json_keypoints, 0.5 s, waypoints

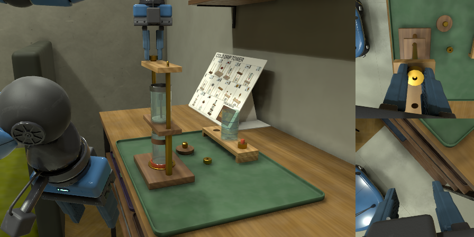R 535 -280 94, 25 39 -89, 85 -53 0, 50. L 731 60 312, 0 0 -100, 98 -19 0, 22. Base. Camera 519 -718 378, 32 90 -29, 94 -34 0
{"right": {"points": [505.8, -326.4, 200.4, 505.6, -261.1, 93.8, 565.1, -298.6, 93.9]}, "left": {"points": [731.5, 60.6, 432.2, 752.2, 56.1, 312.2, 710.7, 64.3, 312.2]}, "base": [0.0, 0.0, 0.000]}

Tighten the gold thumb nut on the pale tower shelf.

{"right": {"points": [505.5, -326.2, 200.7, 505.3, -260.9, 94.0, 564.8, -298.5, 94.2]}, "left": {"points": [731.5, 61.2, 431.9, 741.3, 58.5, 311.9, 721.3, 63.0, 311.9]}, "base": [-0.3, -0.1, 0.000]}
